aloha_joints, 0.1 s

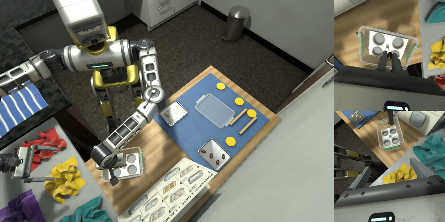R joints 102 55 -102 75 -40 76 -76, 511 -226 199, -1 71 -71, 100 1 0, 110. L joints 95 6 -93 56 -84 91 50, 546 26 129, 0 0 -100, 0 -100 0, 14. Torso joints 394. Base. Camera 725 230 960, -45 6 -89, 15 99 -1
[1.657, 0.106, -1.624, 0.984, -1.474, 1.588, 0.875, 0.13, 1.783, 0.953, -1.774, 1.317, -0.690, 1.333, -1.325, 1.00, 0.394, 0.000, 0.000, 0.000]

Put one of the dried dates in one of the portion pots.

[1.617, -0.031, -1.638, 0.803, -1.494, 1.552, 0.839, 0.11, 1.783, 0.952, -1.774, 1.317, -0.689, 1.333, -1.325, 1.00, 0.394, 0.000, 0.000, 0.000]
